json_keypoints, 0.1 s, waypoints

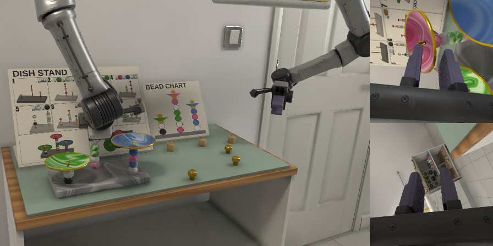R 127 -188 970, -64 63 -44, 31 -31 -90, 26. L 54 490 986, 83 -15 -53, -52 8 -85, 26. Base. Camera -898 745 1304, 84 -46 -29, -46 -88 5
{"right": {"points": [204.3, -264.1, 1022.8, 120.3, -181.4, 990.8, 134.5, -195.5, 949.8]}, "left": {"points": [-46.4, 507.9, 1049.9, 41.5, 492.0, 966.6, 65.9, 488.4, 1005.9]}, "base": [0.0, 0.0, 0.000]}

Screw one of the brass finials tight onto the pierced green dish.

{"right": {"points": [203.9, -264.1, 1023.1, 119.9, -181.5, 991.0, 134.3, -195.3, 950.0]}, "left": {"points": [-61.6, 505.1, 1063.1, 26.2, 489.5, 979.5, 50.7, 485.7, 1018.8]}, "base": [0.1, -0.3, 0.001]}
